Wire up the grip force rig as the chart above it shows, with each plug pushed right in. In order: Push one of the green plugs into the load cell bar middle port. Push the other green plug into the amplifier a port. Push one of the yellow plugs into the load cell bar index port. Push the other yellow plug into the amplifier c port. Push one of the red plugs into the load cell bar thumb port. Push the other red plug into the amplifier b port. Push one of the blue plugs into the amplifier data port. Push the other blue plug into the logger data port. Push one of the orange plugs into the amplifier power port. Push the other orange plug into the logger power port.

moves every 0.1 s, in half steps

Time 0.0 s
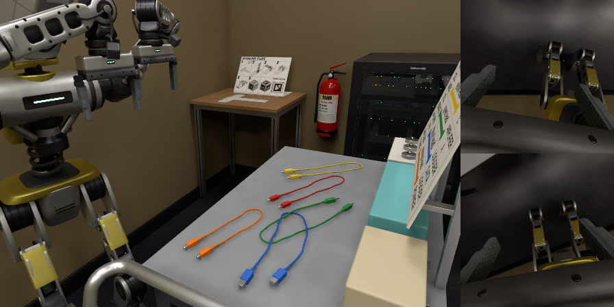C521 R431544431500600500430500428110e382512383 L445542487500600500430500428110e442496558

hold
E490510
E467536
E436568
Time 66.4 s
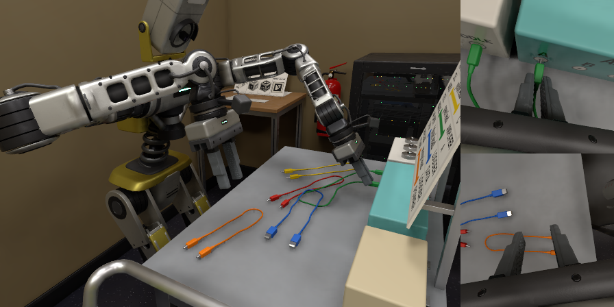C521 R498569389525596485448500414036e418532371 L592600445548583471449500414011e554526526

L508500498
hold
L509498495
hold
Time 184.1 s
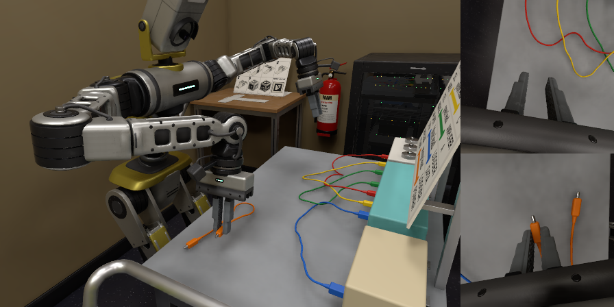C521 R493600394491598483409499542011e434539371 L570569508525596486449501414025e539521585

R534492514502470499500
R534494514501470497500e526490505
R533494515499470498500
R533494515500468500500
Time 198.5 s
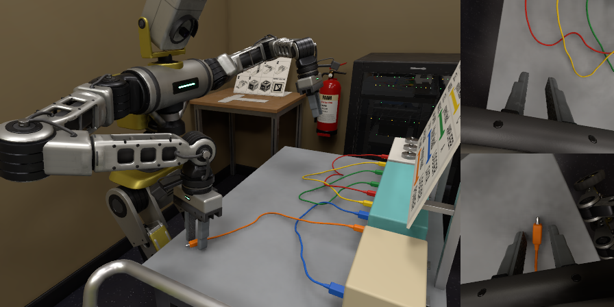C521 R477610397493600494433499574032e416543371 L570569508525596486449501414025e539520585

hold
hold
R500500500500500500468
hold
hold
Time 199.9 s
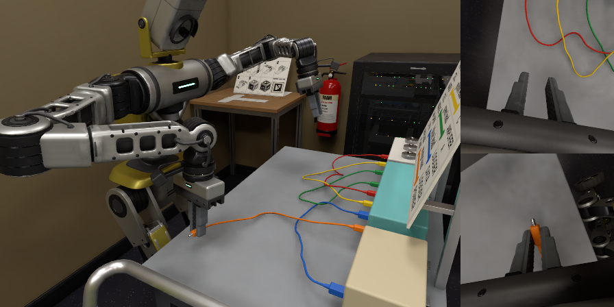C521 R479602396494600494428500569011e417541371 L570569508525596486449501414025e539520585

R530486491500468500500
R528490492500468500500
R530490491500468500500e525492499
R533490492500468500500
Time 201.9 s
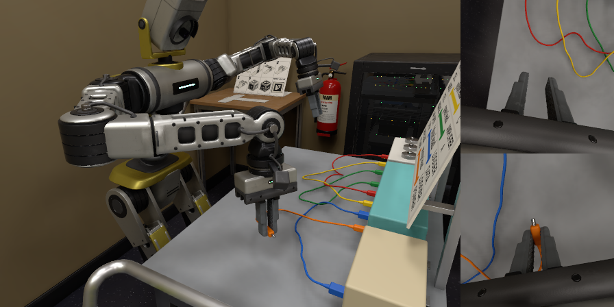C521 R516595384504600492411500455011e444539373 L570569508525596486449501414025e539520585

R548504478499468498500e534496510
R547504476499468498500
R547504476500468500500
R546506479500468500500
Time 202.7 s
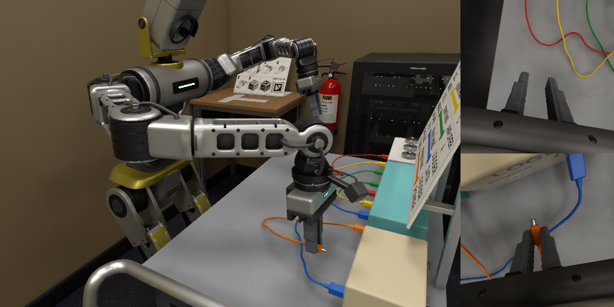C521 R537598374507600496441501419011e461540380 L570569508525596486449501414025e539520585

R541512480497484499500
R533512485497492499500
R523510488
R515508491
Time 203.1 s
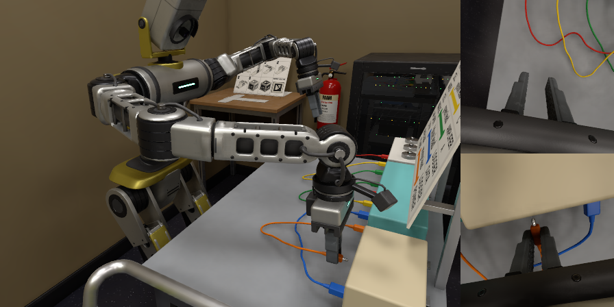C521 R545601371508600495448500414011e469542385 L570569508525596486449501414025e539520585

R509504495
hold
hold
hold
hold
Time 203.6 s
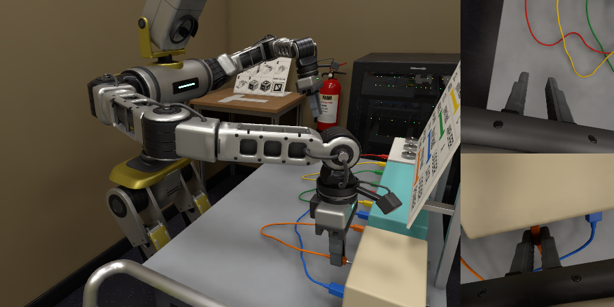C521 R546601370508600495448500414011e471542386 L570569508525596486449501414025e539520585

R501500497
R501502497
R502502496
R502502496
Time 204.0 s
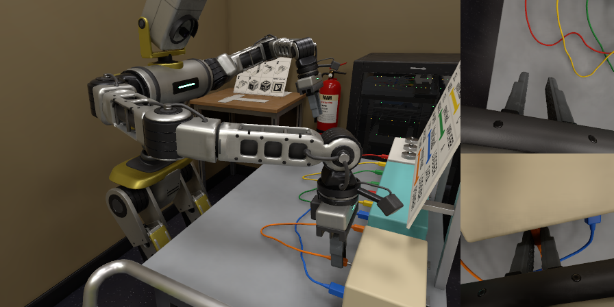C521 R546602369508600495448500414011e471542386 L570569508525596486449501414025e539520585

R502502496
hold
R502500499
hold
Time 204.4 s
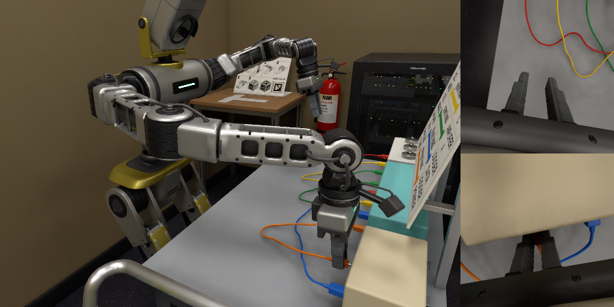C521 R546602369508600495448500414011e472543387 L570569508525596486449501414025e539520585

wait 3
R501500502
R503500501
hold
hold
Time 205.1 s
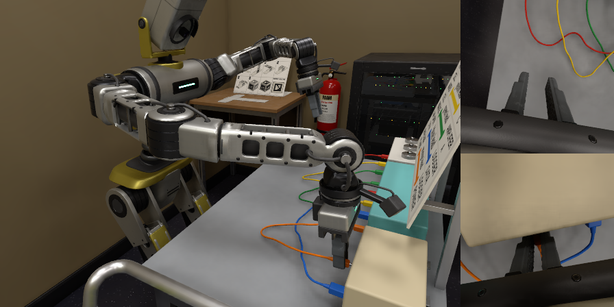C521 R547602369508600495448500414011e472543387 L570569508525596486449501414025e539520585

R502500499
hold
R504500500
hold
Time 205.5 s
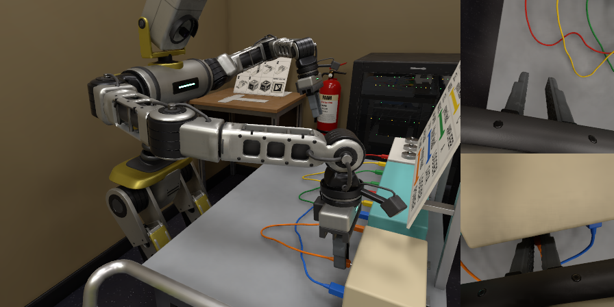C521 R547602369508600495448500414011e473543388 L570569508525596486449501414025e539520585

R503500498
hold
R503500498
hold
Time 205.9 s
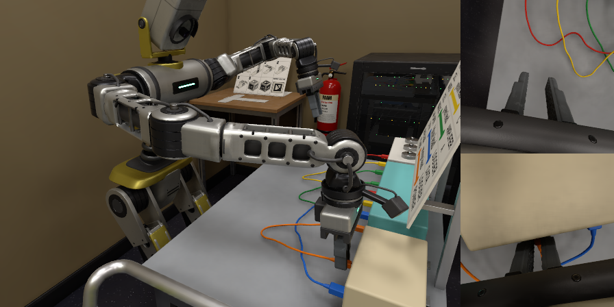C521 R548602369508600495448500414011e473543389 L570569508525596486449501414025e539520585

R503500498
R505500497
hold
R505498497
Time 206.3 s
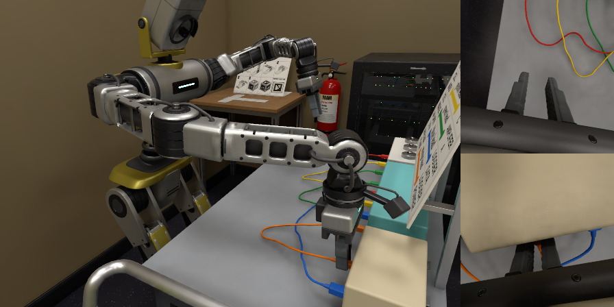C521 R548602368507600495448500414011e474543389 L570569508525596486449501414025e539520585

hold
hold
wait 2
R505500497
R507500496
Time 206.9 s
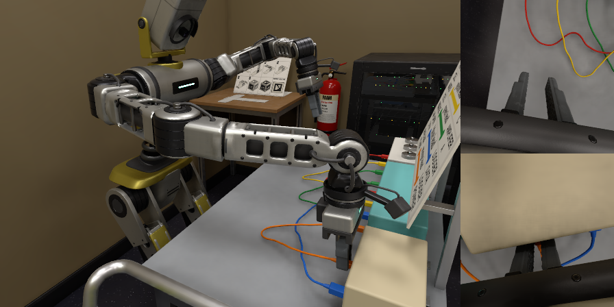C521 R548602368507600496448500414011e475543390 L570569508525596486449501414025e539520585

hold
R508500498
R510500497
hold
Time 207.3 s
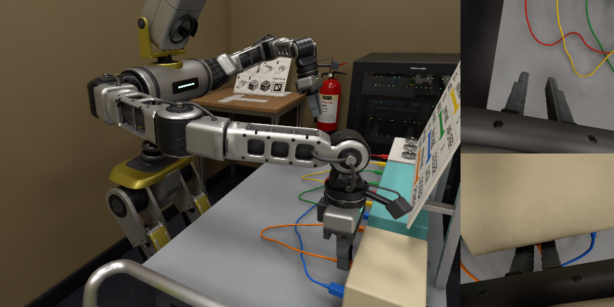C521 R548602368507600496448500414011e476543390 L570569508525596486449501414025e539520585

R511500495
hold
R511500495
R511500495
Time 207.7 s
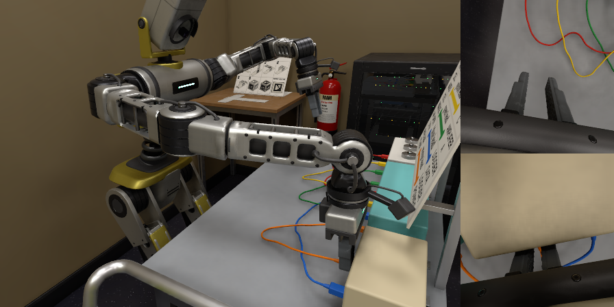C521 R549602368507600496448500414011e477543391 L570569508525596486449501414025e539520585

hold
hold
R506500499
R503500501
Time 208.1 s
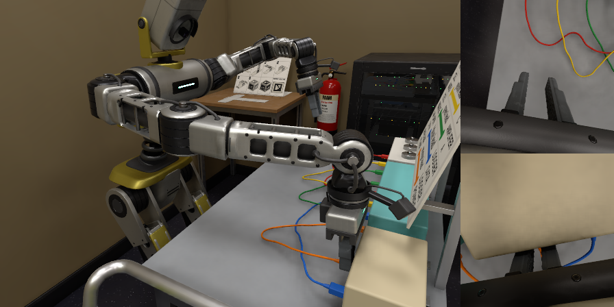C521 R549602368507600495448500414011e477543392 L570569508525596486449501414025e539520585

R501500502
R498500501
hold
R498500504
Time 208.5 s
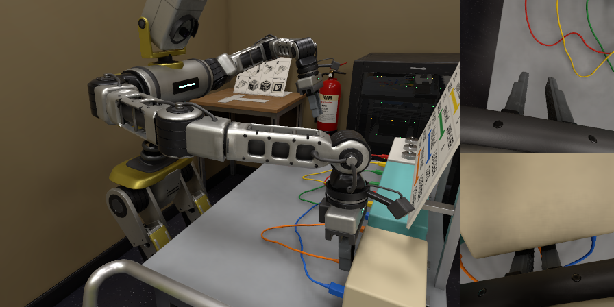C521 R549602368508600495448500414011e475543390 L570569508525596486449501414025e539520585

hold
hold
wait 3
R498500501
R498500501501500502515
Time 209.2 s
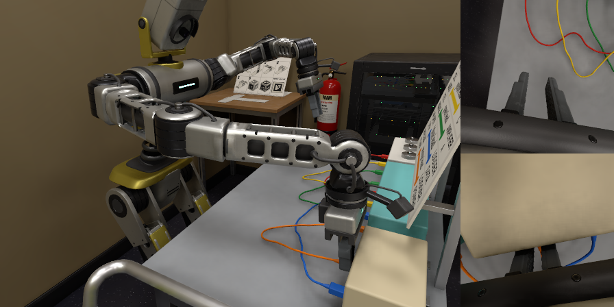C521 R549602368508600495448500414011e475543390 L570569507525596486449501414025e539520585

hold
R500500500
hold
hold
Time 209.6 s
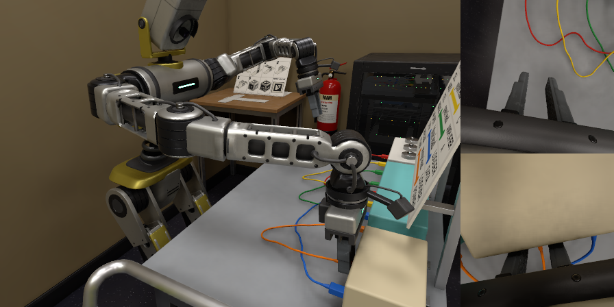C521 R549602368508600495448500415026e476543391 L570569508525596486449501414025e539520585

hold
R497488502
R493476504
R487464506
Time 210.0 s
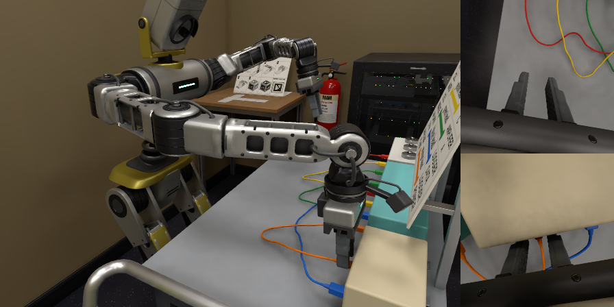C521 R548598368508600495448500414026e474542389 L570569508525596486449501414025e539520585

R482458509502500499505e473472474
R472454512501500497500
R460452515498500497500
R450458518497498495500
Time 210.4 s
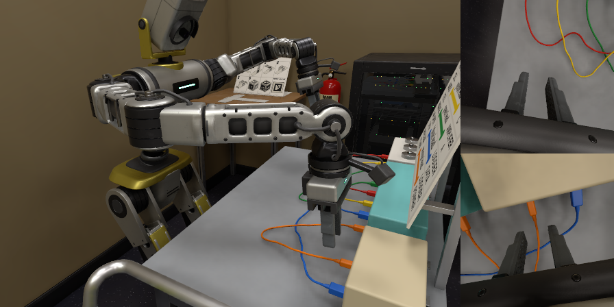C521 R542590371510599494448500414031e465536382 L570569508525596486449500414025e539520585

R446468523497500495500
R445474524498500497500
R445474522497500495505
R444476520497500495500
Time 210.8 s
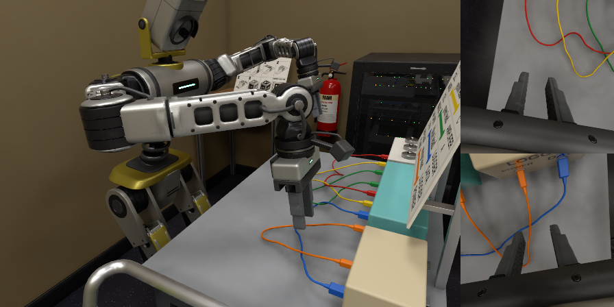C521 R529582376515599491448500414036e451534375 L570569508525596486449500414025e539520585

R444478523499500494500
R444478523499500494500
R444476520497500495500e442488489
R446474519497500495500
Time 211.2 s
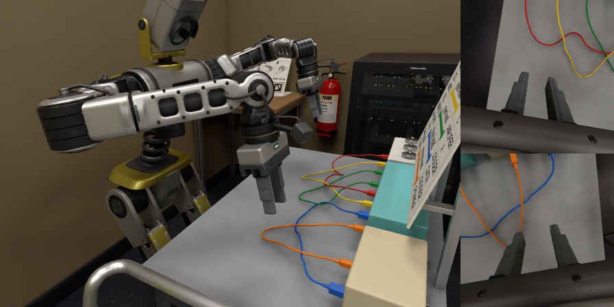C521 R517577381519597488448500414036e437532371 L570569508525596486449500414025e539520585

R445472522498500497505
R445472522498500497500
R445474522497500495500
R452478517497498495500
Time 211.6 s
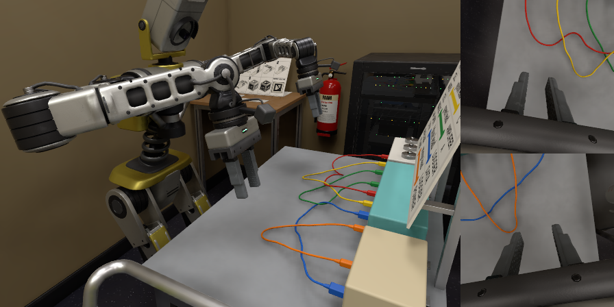C521 R505571385524596486449500414041e426531370 L570569508525596486449500414025e539521585

R460482515498500497500
R472488512499500498500
R482492509
R490498503500500500500
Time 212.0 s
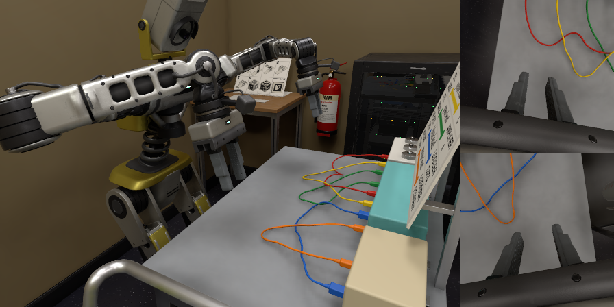C521 R499569388525596485449500414041e419531371 L570569508525596486449501414025e539521585

hold
hold
hold
hold
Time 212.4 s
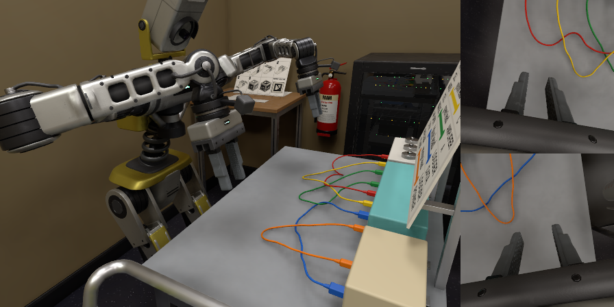C521 R499569388525596485449500414041e419531371 L570569508525596486449501414025e539521585

hold
hold
hold
hold
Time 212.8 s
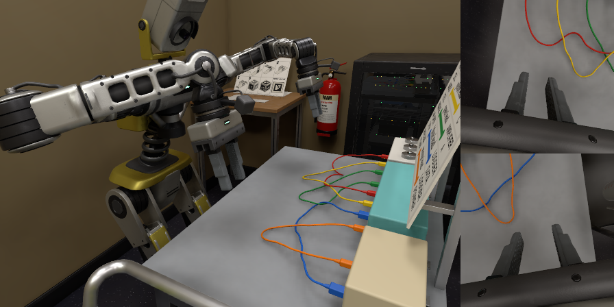C521 R499569388525596485449500414041e419531371 L570569508525596486449501414025e539521585

done
